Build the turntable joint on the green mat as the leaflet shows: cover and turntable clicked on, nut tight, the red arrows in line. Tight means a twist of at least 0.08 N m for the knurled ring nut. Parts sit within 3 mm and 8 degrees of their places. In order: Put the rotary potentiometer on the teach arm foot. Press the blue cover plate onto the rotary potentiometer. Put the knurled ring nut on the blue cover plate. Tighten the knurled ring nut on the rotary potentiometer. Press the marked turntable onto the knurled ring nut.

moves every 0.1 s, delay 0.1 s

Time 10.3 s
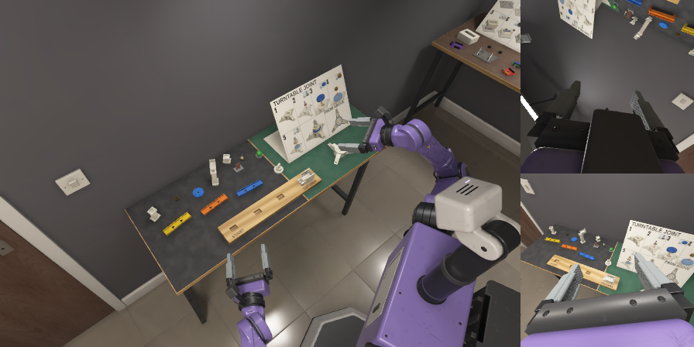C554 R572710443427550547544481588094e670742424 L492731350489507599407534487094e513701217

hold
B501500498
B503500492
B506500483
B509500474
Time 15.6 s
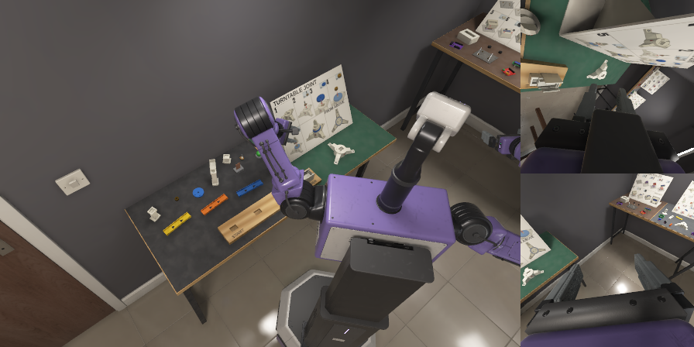C554 R702710444519550584597481489094e717742345 L536762489559568544532431565038e497660412

L452528502512524537500e523497515
L452527502510525537500
L452526502508526538500
L451526502506526537497
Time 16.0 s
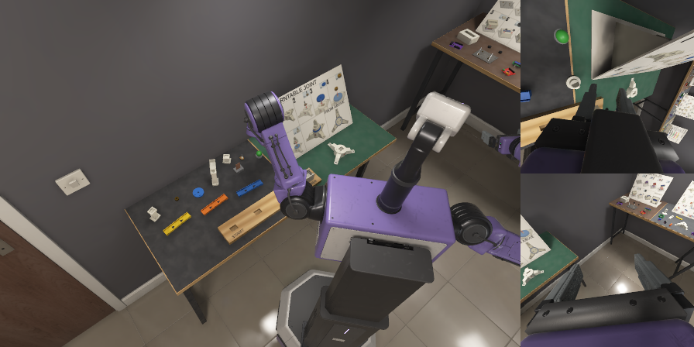C554 R702710444519550584597481489094e717742345 L519772490537584541576447539038e504659416

L451526502504528537500
L451526502501529536500
L450526502499530536500
L451525501497530534500
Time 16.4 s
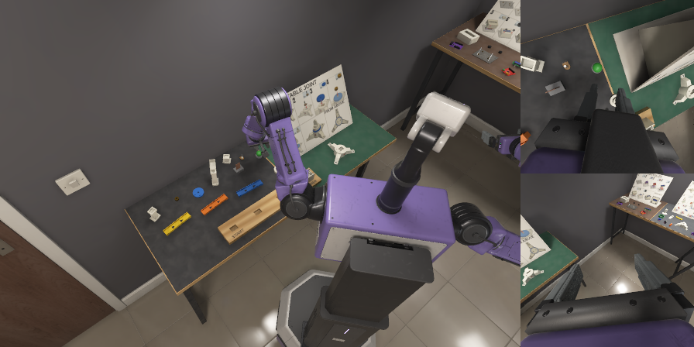C554 R702709444519550584597481489094e717742345 L502781490511593536599486506035e510661423

L453524501496529531500
L461519501496525526500
L476512501497515516500
hold
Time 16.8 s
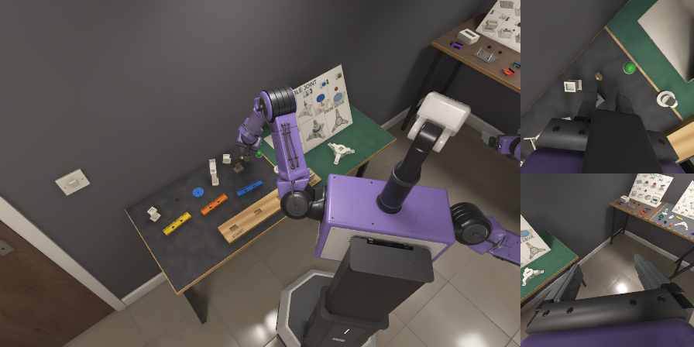C554 R702710444519550584597481489094e717742345 L486788491489594531594520473035e514666432

L497502500
L499501500500500501500
hold
L500500500
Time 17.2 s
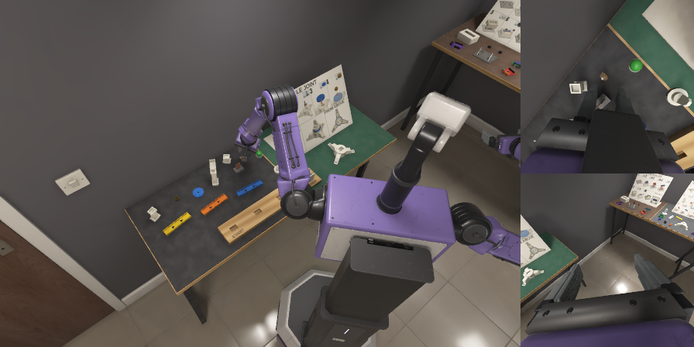C554 R702710444519550584597481489094e717742345 L485789491486594531593523470035e515667434

L501500499501495498500
L502499496501482494500
L503500494501470490500
L502500494501462487500
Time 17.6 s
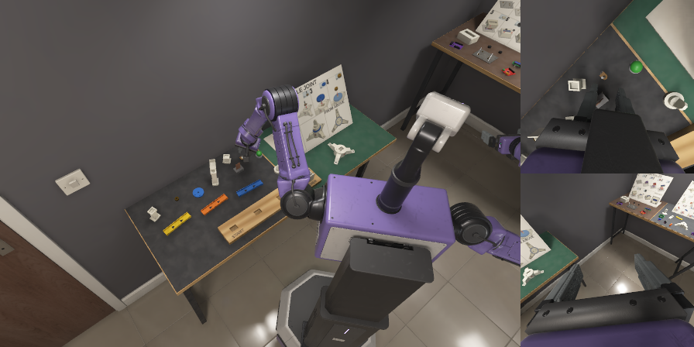C554 R701709444519550584597481489094e717742345 L485789490487594530596519482035e516667434

L502501497501460486497e522505510
L501501501500460487500
L500502506499460487500
L500502510498460488500
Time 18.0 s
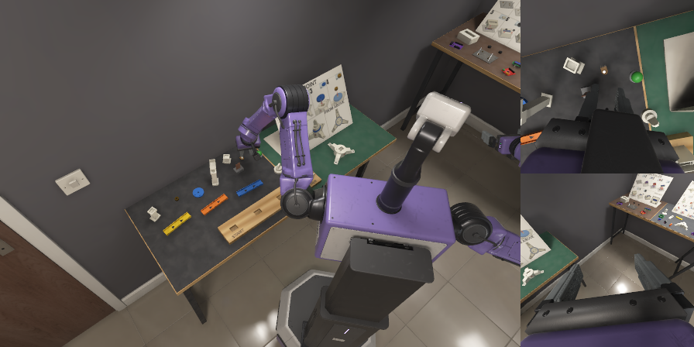C554 R702709444519550584597481489094e717742345 L486789489489596525595504530032e523668437

L500503513497459488497
L501504515496459489500
L501505515496459490500
L501506514496459491500
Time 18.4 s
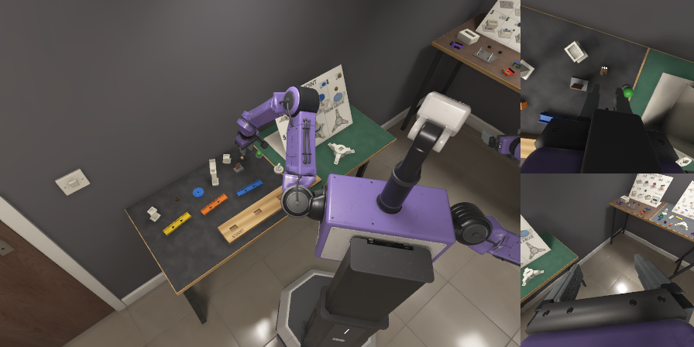C554 R702710444519550584597481489094e717742345 L486791494492598516569494572029e532675444

L501506512497458492500
L500507509497458493500
L499508506497458494500e505520511
L497509503497458495500e503519510
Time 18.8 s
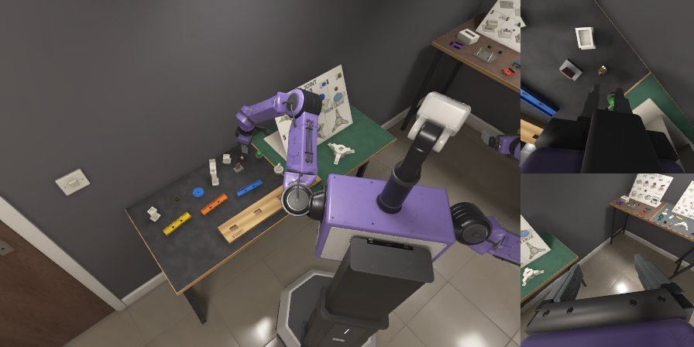C554 R702710444519550584597481489094e717742345 L486793498496600509525493597029e535683449

L495510501497457496500e501518509
L493511499497457496500e497517508
L490512497497457497500e495517508
L488513495497458497500e493517508
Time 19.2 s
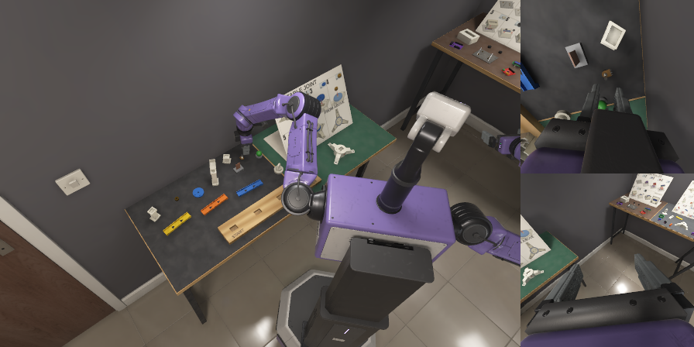C554 R702710444519550584598481489094e717742345 L484797498498600503473497596029e536690452

L488515495498463498500
L492519496499475499500
L496519498499487500500
L499513499500495500500
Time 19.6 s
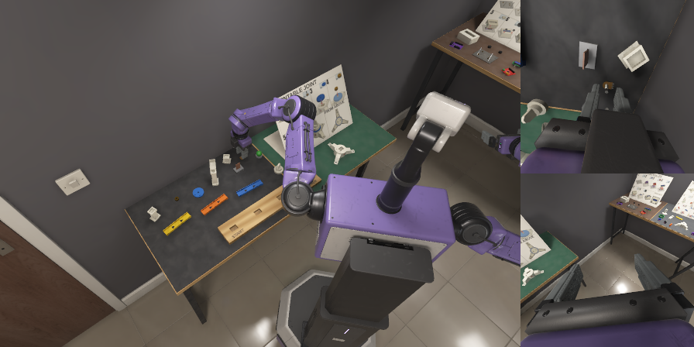C554 R702709444519550584597481489094e717742345 L481802496500600500437500578029e533695455

hold
hold
hold
hold
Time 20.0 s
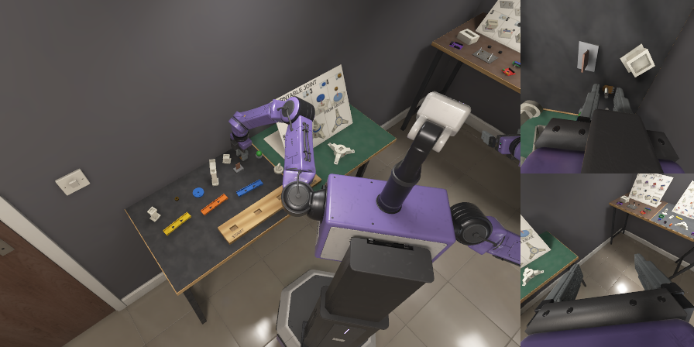C554 R702710444519550584597481489094e717742345 L480805496500600500435500576029e532698456

L500500499500500500495
L500499499500500500471
hold
hold
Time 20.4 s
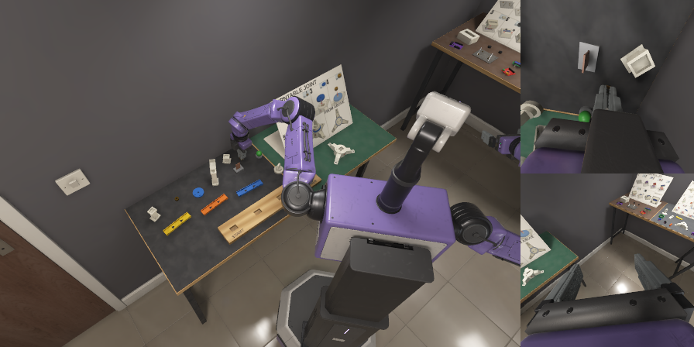C554 R702710444519550584597481489094e717742345 L480805496500600500435500576005e532697456

hold
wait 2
L500500499e494496499
Le483488496
L499500499e472482493
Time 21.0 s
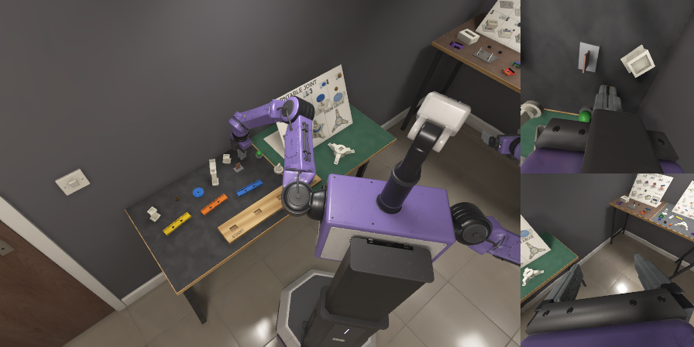C554 R702710444519550584597481489094e717742345 L480805496500600500435500576005e532697455

Le467481491
Le465483490
Le465486489
Le466488488
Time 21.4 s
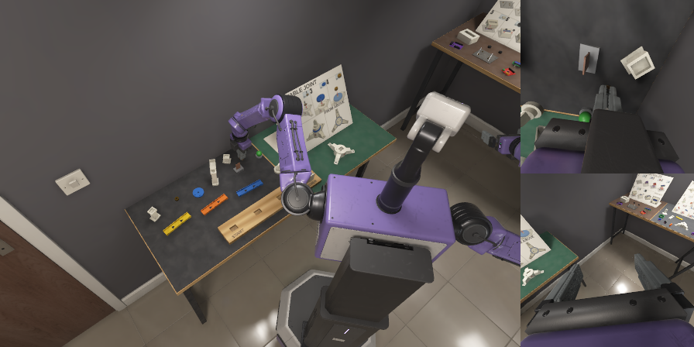C554 R701709444519550584597481489094e717742345 L480805496500600500435500576005e521691452

Le466491488
Le467493487
Le467496487
L503496499501502500500e472493485
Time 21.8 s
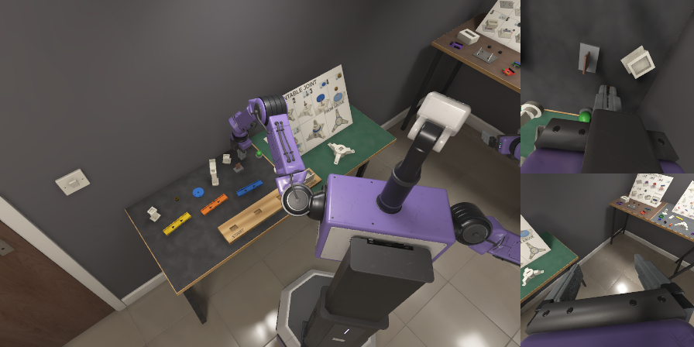C554 R702710444519550584598481489094e717742345 L480805496500600500435500576005e510687448

L513484493503507501500e488479482
L526471488505513503500e506464478
L541464484507518504500
L551466483509521505500
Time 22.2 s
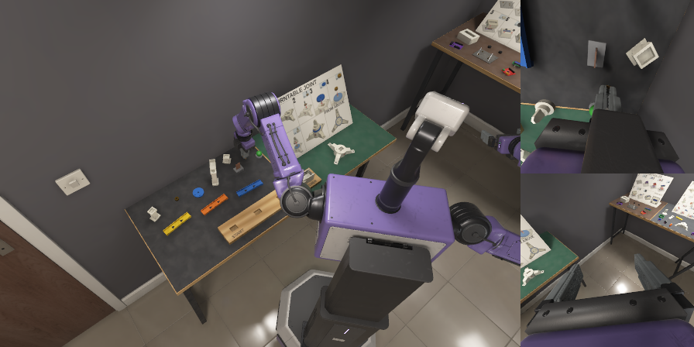C554 R701709445519550584597480489094e717742345 L486799494498600505443495582005e504680442

L558473484510522504500
L562480486510522504500
L565486489512522503500
L567489492512523503500
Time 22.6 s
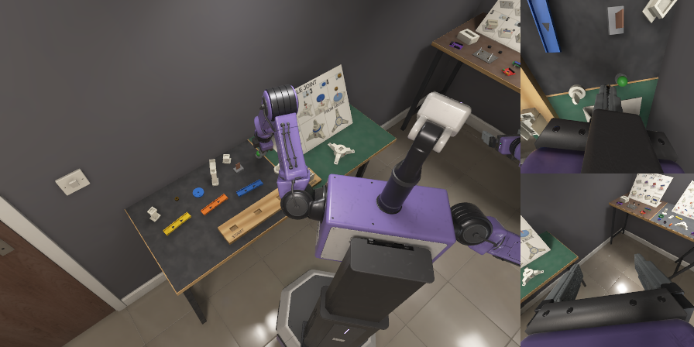C554 R702710444519550584597480489094e717742345 L509789488495598520470479593005e519664432

L568490495509524502500
L569491499505524501500
L569495504502524500500
L569500509501524500500
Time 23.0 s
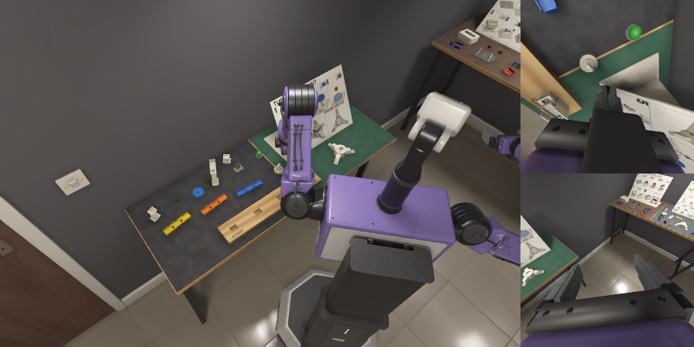C554 R702710444519550584597481489094e717742345 L530786487499596529495471596005e528661429

L568505515502524500500
L568508518501524501500
L567510520496524503500e519521522
L566511520491525505500
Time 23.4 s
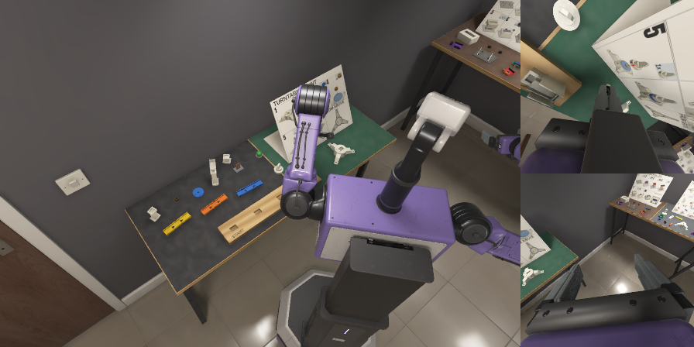C554 R702710444519550584597481489094e717742345 L554787492506595529524470593005e538663431

L564510521489526506500
L563508520488527507500
L563505520488529507500
L560504518489531507500
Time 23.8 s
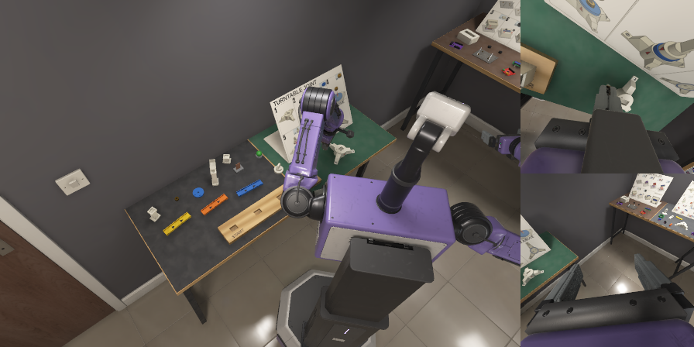C554 R701710444519550584597481489094e717742345 L577791499505599514554486583005e544674441

L551507516490530506500e516547524
L538510513492525505500e513544519
L521512508496516503500
L509510504
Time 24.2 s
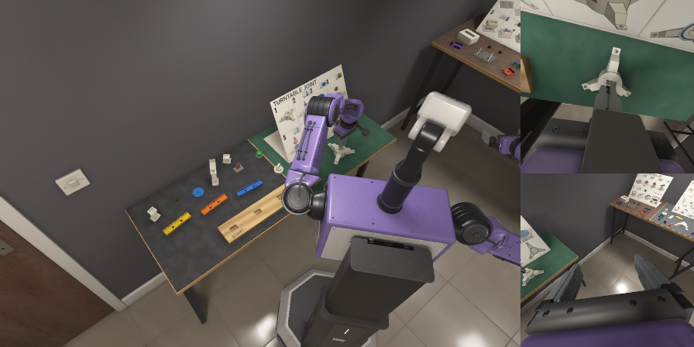C554 R702710444519550584598481489094e717742345 L594793505500600500579500561005e550690449

hold
hold
hold
hold
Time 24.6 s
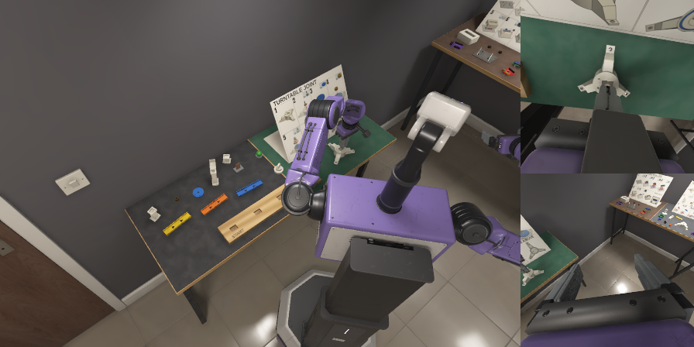C554 R702710444519550584597481489094e717742345 L595795505500600500582500558005e552694451

hold
L498501500500499500500
L496502500500498500500
L496503500
L498505500
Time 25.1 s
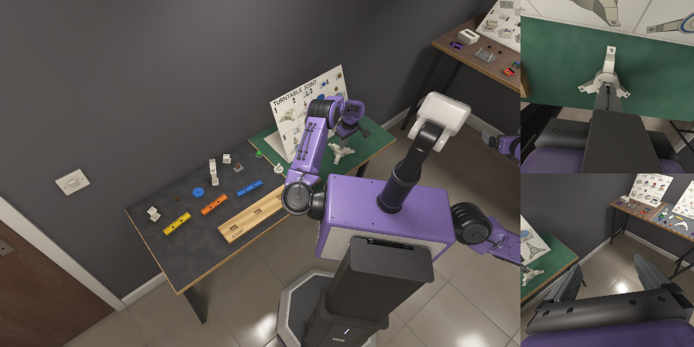C554 R702710444519550584597481489094e717742345 L595796506500600500581500559005e552694451

L499506500
L500507500
L500507500
L500500500
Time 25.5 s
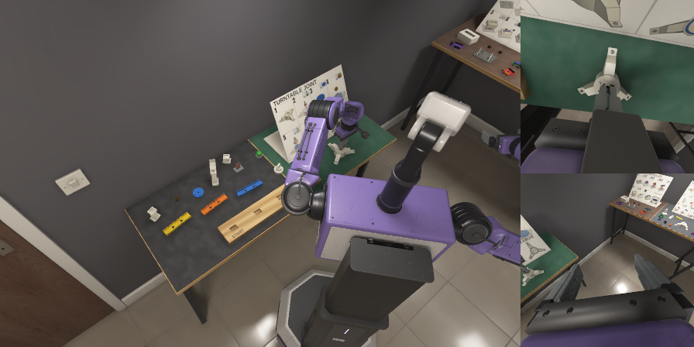C554 R702710444519550584597481489094e717742345 L595798506500600500581500559005e552695451

hold
L500496500
hold
hold
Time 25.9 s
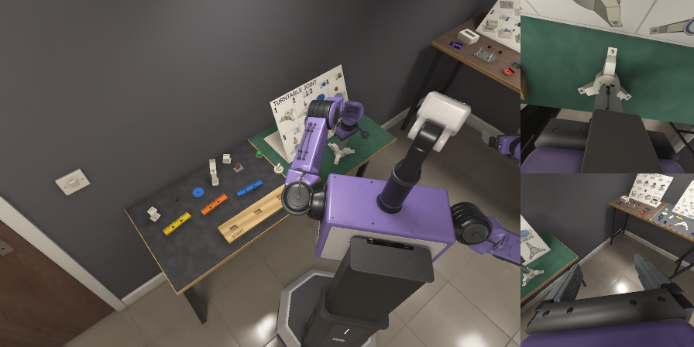C554 R702710444519550584597481489094e717742345 L594798506500600500581500559005e552695451

hold
L499502500
L499503501
L499503500
L499502499
L499502499
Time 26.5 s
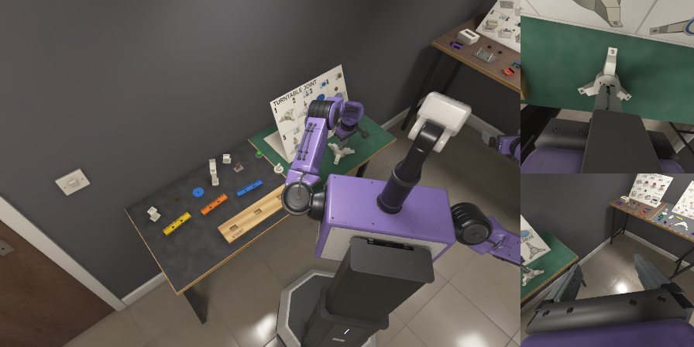C554 R702709444519550584597481489094e717742345 L594798505500600500581500559005e552695451

L500500499
L501500499
hold
L501500501
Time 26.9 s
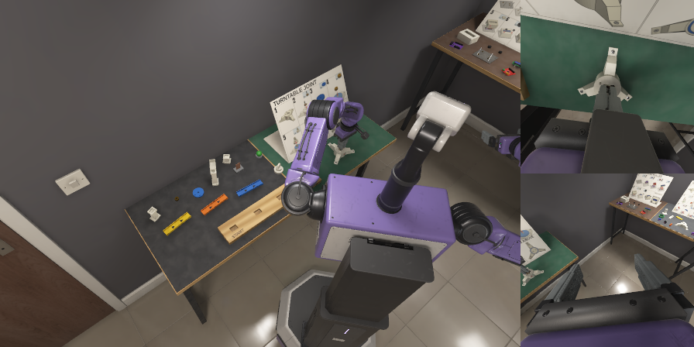C554 R702710444519550584597481489094e717742345 L594798505500600500581500559005e552695451

hold
L500500502
hold
L499500500
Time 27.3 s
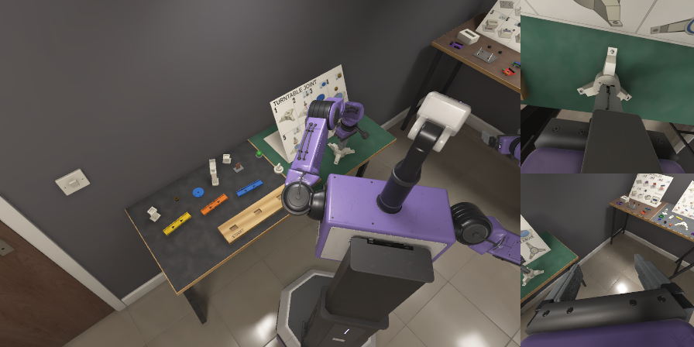C554 R702710444519550584597481489094e717742345 L595798506500600500581500559005e552695451

L499500499500499500500
hold
hold
hold
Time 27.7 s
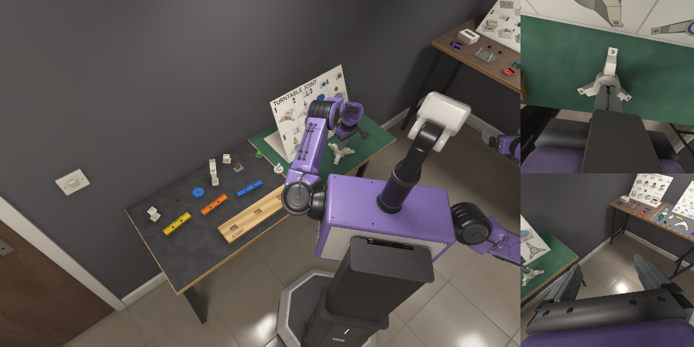C554 R702710444519550584597481489094e717742345 L594798505500600500580500560005e552695451

hold
L500501500
L500502500
L500504500
L500504500
hold
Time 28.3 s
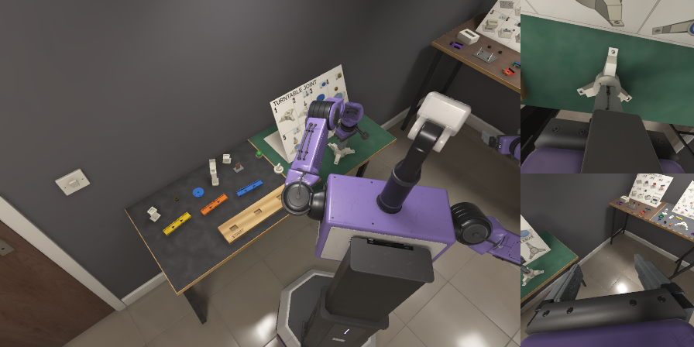C554 R702710444519550584597481489094e717742345 L594799505500600500580500560005e552696451

hold
hold
L500500500500500500519
hold
hold
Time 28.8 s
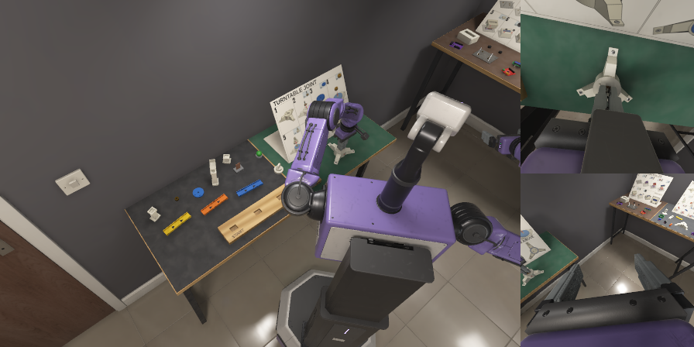C554 R702710444519550584597481489094e717742345 L594800505500600500580500560023e552696451

hold
L499500500
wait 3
L495484498501499499500
L487471495503498498506
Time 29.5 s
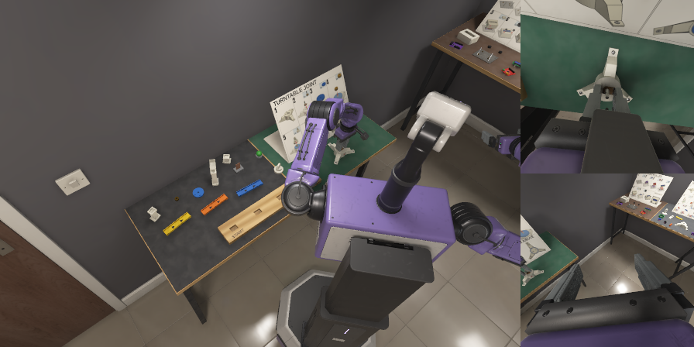C554 R702710444519550584597481489094e717742345 L594800505500600500580500560024e552696451

L471471488508496496500
L455483481511493494504
L444493477513491493500
L440496476514490493506
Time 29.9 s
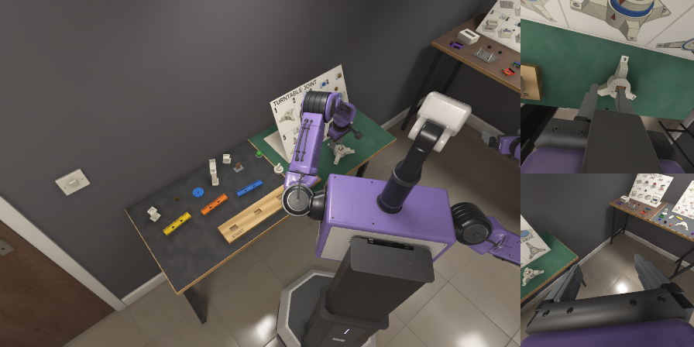C554 R702710444519550584598481489094e717742345 L584791501505599510576490564035e546682446

L439496476514489495500
L439494475514489496505
L440492473510488498500
L440491471506487499505
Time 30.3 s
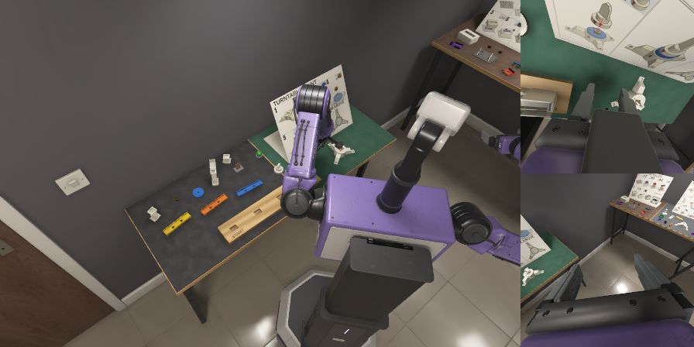C554 R702710444519550584598481489094e717742345 L562789493508595528566473570046e539668436

L440491470502487500500
L440492469499487501505
L440492468498487502500
L440492467497486502505
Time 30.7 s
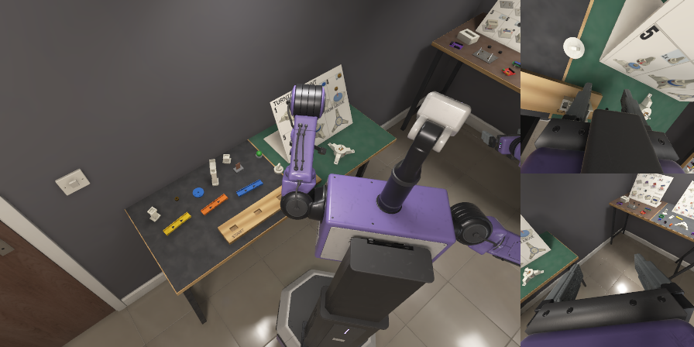C554 R702710444519550584598481489094e717742345 L538786480503595532553471580056e532658425

L441493466495486502500
L441495464491486502504
L441497463488487501500e459494479
L441498463487487500505e456497478
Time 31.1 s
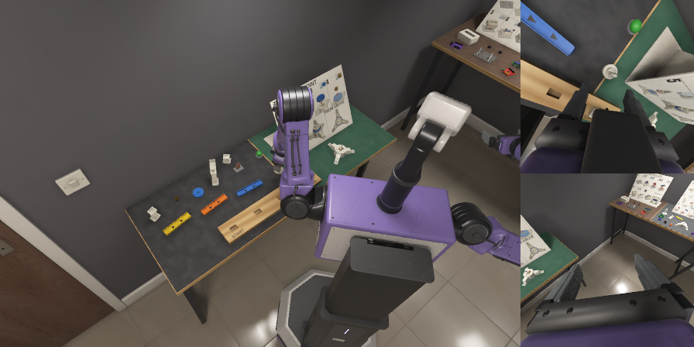C554 R702710444519550585598481489094e717742345 L520784469498596526541477588065e524655419

L442499463488487500500e457500477
L445500465490488500500e466501479
L461500475493492500500e487500489
Le508498502
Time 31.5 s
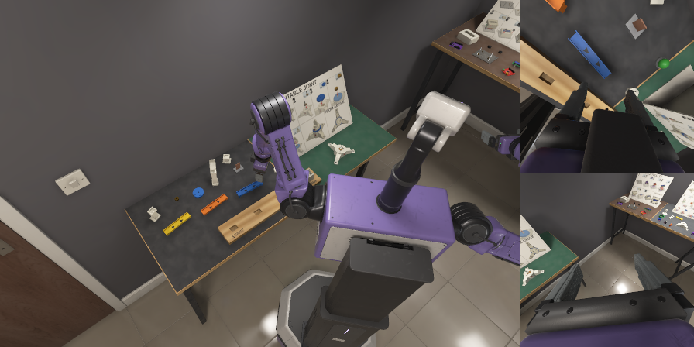C554 R701709444519550585597481489094e717742345 L499783455496599513526489596070e507655409

Le522497510
Le525498513
Le524499512
Le523500511
